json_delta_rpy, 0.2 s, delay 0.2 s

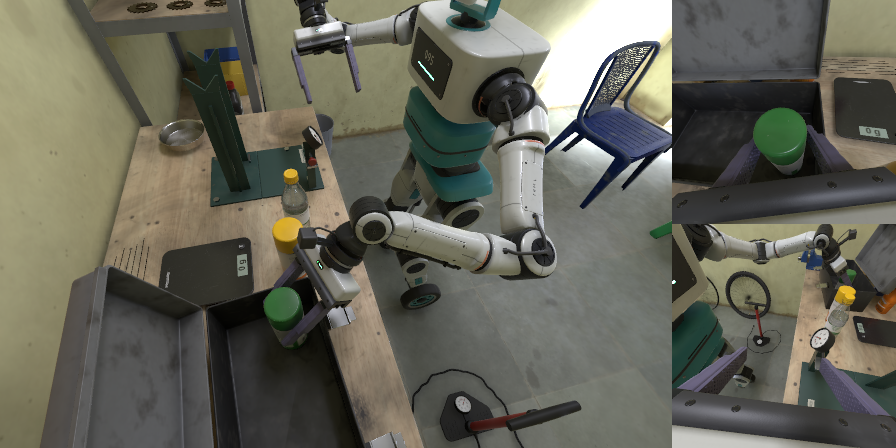R 384 -45 238, -12 74 -67, 99 9 -7, 128. L 608 498 119, 67 21 -71, 30 -95 0, 74. Camera 554 710 673, -14 -58 -80, -97 22 1

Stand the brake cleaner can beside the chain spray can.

{"left": {"position": {"x": -6.4, "y": -1.6, "z": 20.1}}}
